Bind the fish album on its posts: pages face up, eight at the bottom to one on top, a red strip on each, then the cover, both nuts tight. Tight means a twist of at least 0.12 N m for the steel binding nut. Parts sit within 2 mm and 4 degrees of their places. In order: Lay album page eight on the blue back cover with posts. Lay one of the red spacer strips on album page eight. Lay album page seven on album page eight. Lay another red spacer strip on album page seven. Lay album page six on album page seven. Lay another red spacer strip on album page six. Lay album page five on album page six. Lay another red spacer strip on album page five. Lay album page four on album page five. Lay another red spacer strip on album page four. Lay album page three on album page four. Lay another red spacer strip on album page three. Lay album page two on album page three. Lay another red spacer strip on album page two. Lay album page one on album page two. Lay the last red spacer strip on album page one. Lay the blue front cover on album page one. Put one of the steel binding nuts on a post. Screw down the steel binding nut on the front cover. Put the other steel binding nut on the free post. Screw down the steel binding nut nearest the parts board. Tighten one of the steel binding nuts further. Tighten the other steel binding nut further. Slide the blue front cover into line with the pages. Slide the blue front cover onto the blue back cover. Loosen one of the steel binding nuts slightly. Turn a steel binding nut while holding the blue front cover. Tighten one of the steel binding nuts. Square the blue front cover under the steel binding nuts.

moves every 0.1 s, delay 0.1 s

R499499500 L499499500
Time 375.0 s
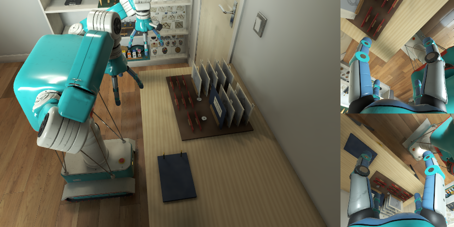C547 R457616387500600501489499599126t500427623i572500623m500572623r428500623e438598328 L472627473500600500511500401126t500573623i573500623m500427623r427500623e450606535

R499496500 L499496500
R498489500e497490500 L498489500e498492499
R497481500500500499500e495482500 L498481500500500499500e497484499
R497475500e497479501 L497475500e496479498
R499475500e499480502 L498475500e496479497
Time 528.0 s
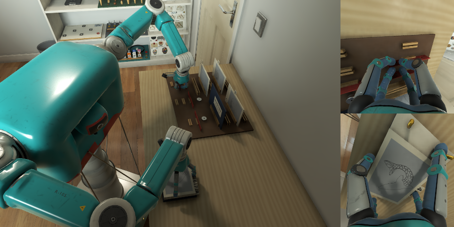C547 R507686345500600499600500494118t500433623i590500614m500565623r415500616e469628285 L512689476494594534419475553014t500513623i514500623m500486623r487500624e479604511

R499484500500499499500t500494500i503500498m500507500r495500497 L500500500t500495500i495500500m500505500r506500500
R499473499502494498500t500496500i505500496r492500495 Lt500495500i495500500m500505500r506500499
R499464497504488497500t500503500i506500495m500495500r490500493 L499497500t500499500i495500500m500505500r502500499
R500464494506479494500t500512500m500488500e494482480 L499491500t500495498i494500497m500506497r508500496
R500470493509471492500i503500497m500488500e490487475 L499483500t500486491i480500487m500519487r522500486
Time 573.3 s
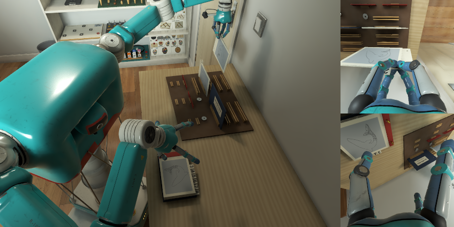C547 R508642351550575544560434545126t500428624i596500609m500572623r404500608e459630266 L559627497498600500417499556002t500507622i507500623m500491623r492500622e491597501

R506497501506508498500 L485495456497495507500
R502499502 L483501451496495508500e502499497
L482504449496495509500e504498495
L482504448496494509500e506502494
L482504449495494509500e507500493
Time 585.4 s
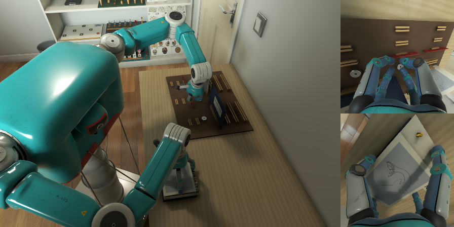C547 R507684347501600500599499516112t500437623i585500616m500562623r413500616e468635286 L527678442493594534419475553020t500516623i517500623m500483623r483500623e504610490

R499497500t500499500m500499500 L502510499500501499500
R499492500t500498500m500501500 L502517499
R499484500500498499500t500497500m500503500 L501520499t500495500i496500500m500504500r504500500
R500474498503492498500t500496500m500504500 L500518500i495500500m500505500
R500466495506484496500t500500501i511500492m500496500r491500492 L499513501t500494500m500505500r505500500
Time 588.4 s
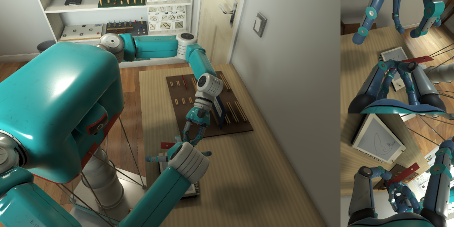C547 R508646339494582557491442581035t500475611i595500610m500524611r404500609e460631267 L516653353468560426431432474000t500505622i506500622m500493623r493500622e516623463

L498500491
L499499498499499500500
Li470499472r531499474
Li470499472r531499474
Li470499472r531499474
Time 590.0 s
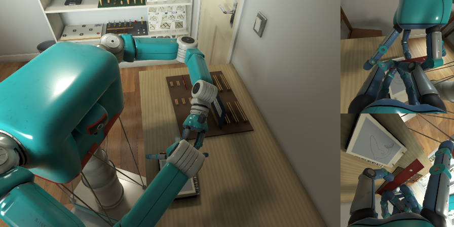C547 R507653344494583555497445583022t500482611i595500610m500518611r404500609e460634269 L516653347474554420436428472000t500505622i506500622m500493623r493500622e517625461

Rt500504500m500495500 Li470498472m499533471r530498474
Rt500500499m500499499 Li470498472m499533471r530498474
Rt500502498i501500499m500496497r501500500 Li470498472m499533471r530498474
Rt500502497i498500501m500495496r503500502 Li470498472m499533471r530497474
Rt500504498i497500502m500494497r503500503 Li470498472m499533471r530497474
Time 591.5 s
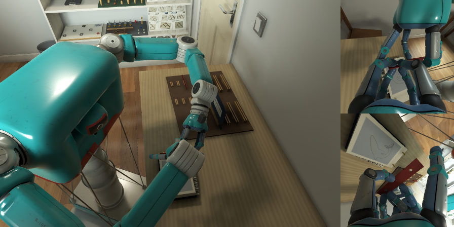C547 R507653344494583555497445583017t500484611i583500618m500515611r419500619e460634269 L516653347474554420436428472011t500512622i512500622m500487623r487500622e517625462

L502493509
L505488521e496490518
Rr502500501 L509483536501501498500e492487529
R499501504498499499500 L511483550502505496500t500499500
R498506511493499499500 L511489559504509494500
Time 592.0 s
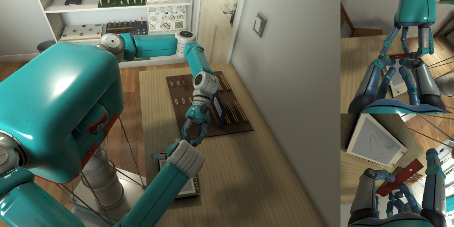C547 R507653344494583555497445583017t500484611i578500621m500515611r420500620e460634269 L518648357474555420435429472015t500514623i514500623m500486623r486500623e515621470

R498514524486498498500 L511495562506513491500t500504500i505500500m500495500r495500500
R498524538478496496500 L510498562508516489500
R497532545473496495500 L510500562508516488500
R497537547472496495500 L510501562508517488500e484485523
R497535539476496496500 L510502561509517488500e484484521
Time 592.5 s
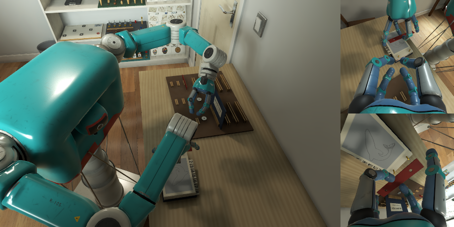C547 R506665358496596526490474596017t500484611i578500621m500515611r422500621e470629286 L525646390468568435419445482022t500518623i518500623m500482623r482500623e505616488

R498529526484497496500 L510501561509516488500e483484520
R498520514492499498500 L509501560509516488500
R499508505497500499500 L509500561508517488500
R499501501 L509501561508517488500
L510501560509516488500
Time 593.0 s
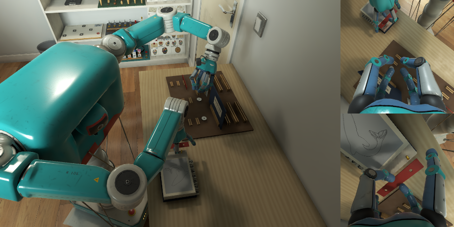C547 R506679370500600499485501599017t500484611i578500621m500515611r422500621e474628307 L530648425468584457406466503023t500518623i519500623m500481623r482500623e495608499

L510501561509516487500
L509501561508516487500
L509501561508516488500
L509501561509516488500
L509503561509516488500
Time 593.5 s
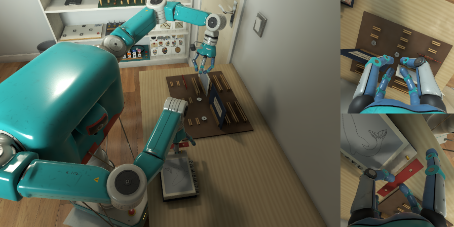C547 R506679371500600499485501599017t500484611i578500621m500515611r422500621e474628307 L536650460480596479405486529023t500518623i519500623m500481623r482500623e484601507

L509505561509516488500
L508508556508515488500
L507511547507513490500
L505510534505509493500
R500499500 L503506518503505496500
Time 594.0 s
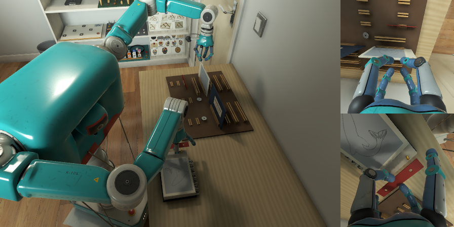C547 R506679371500600499485501599017t500484611i578500621m500515611r422500621e474628307 L541655491497600498415499553023t500518623i519500623m500481623r482500623e473594511

L500502506
hold
hold
hold
R498500498
R497501495501500500500
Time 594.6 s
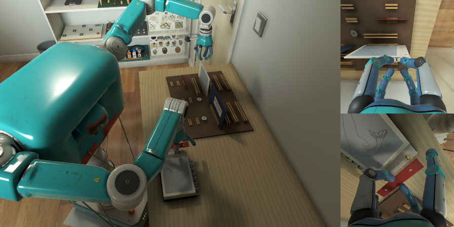C547 R506679370500600499485501599017t500484611i578500621m500515611r422500621e474628307 L542657496500600500418500557023t500518623i519500623m500481623r482500623e471593512

R496503491
R495504490502500500500
R496503494e498500490
R499500497e499498496
R500499498
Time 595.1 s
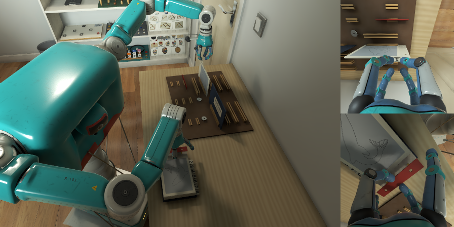C547 R504682367500600502485498599017t500484611i578500621m500515611r422500621e473630301 L542657496500600500418500557023t500518623i519500623m500481623r482500623e471593512

R500501498
R500500501
R499499504
R499499502
R499499497
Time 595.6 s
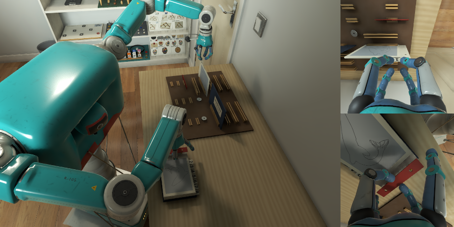C547 R504682367500600502485498599017t500484611i578500621m500515611r422500621e473630301 L542657496500600500418500557023t500518623i519500623m500481623r482500623e471592512

R499499499 L500498500
R498499503
R498499501
R499498497
R500499498
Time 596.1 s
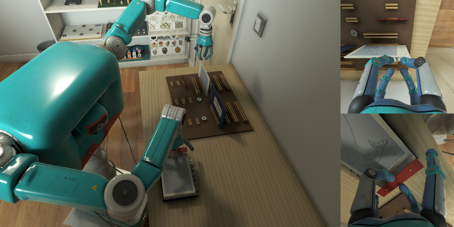C547 R504683367500600502485498599017t500484611i578500621m500515611r422500621e473631301 L542657496500600500418500557023t500518623i519500623m500481623r482500623e471593512

R500500501
Rt500505497m500490494r502500500
hold
hold
R500501500r501500501
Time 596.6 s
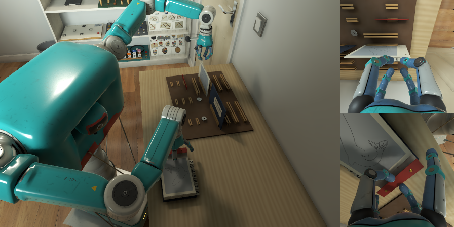C547 R504683366500600502485498599017t500485611i578500621m500515611r424500621e473631301 L542657496500600500418500557023t500518623i519500623m500481623r482500623e471593512

R500503500
R500503499
R501501499
R500500501
R499500503
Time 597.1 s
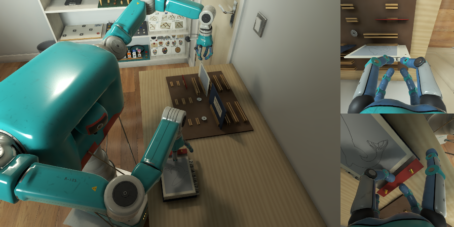C547 R504685366500600502485498599017t500485611i578500621m500515611r424500622e472632301 L542657496500600500418500557023t500518623i519500623m500481623r482500623e471593512

R499499501
R499499498
R499499499
R499499502
R499499500
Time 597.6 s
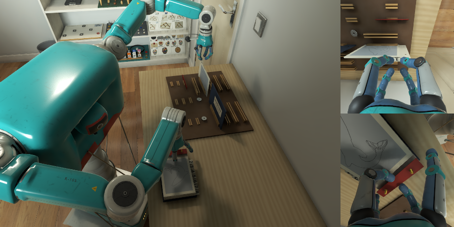C547 R504685367500600502485498599017t500484612i578500621m500514611r424500622e472632301 L542657496500600500418500557023t500518623i519500623m500481623r482500623e471593512

R499499498
hold
R500500500
hold
hold
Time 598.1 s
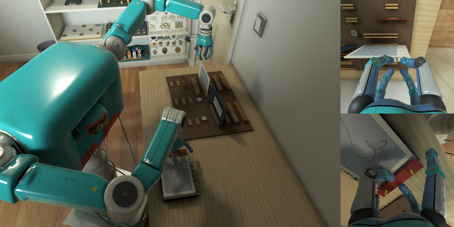C547 R504686367500600502485498599017t500484612i578500621m500514611r424500622e472632301 L542657496500600500418500557023t500518623i519500623m500481623r482500623e471593512

hold
Rt500503498m500495498 L499505500
R500497500t500501500m500499500 L498513500500500501500
R500492500t500498500m500502500 L498519500
R500485500501501500500t500497500m500503500 L499520501t500496500i496500500m500503500r504500500
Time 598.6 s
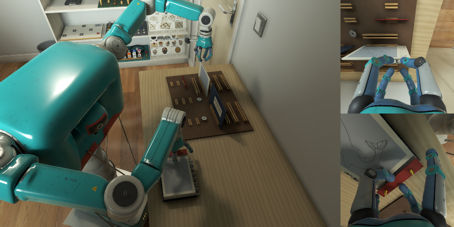C547 R504686366500600502485498599017t500484612i578500621m500515611r424500622e472632301 L542660496500600500418500557023t500518623i519500623m500481623r482500623e472593512

R500471497504506499500t500495500m500505500 L499514501t500495500m500504500r505500500
R500459492508512497500t500497500i509500495r490500494 L499506500t500495500i495500500
R501456486513520495500t500490500i513500491m500511500r488500493 L499501499t500495500i495500500m500504500r505500500
R502459482518526494500t500487503i512500492m500518506r487500492 Lt500495500i495500500m500504500r505500500
R503460481521530494500t500482509m500524512r487500491 Lt500495500i495500500m500504500r505500500
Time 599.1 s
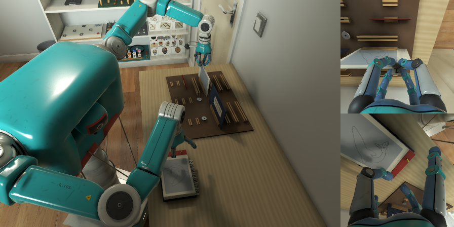C547 R505670363506599513503486599029t500478612i586500617m500520611r418500619e472628292 L542667496500600500418499557014t500512623i514500623m500485623r486500623e473596512

R503460480522531494500t500476510i505500496m500527510 L499497500t500495500i495500500m500504500r506500500
R502460480522531493500t500473507m500524505r493500495 L499490500t500501500i495500500m500505501r500500499
R502461481522531493500t500472503i503500497m500527501 L498479500t500498499i498500499m500501499r503500498
R505465484521530494500t500477501i503500497m500520501 L497463500t500488493i485500491m500514491r517500490
R508472488519527494500m500516500 L497450500t500479486i474500480m500526480r529500480
